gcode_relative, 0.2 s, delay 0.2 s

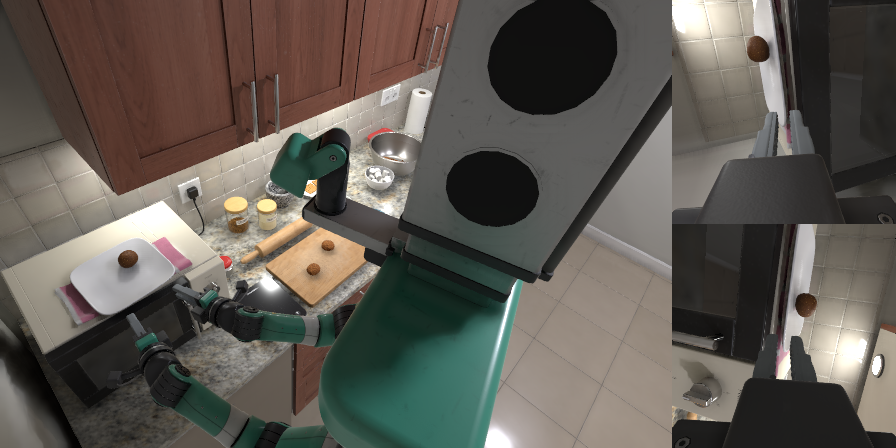R 587 32 307, 96 -6 -27, 26 -2 96, 12. L 612 153 309, 91 -33 -26, -25 9 -96, 12. Base. Camera 4 403 1140, 30 -67 -68, -87 -48 8

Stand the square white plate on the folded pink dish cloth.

T1 G91 G1 X-1.0 Y0.5 Z0.0 A0.0 B-0.4 C0.2 S12.5
T2 G91 G1 X-1.0 Y0.3 Z0.2 A0.0 B-0.2 C-0.1 S11.6
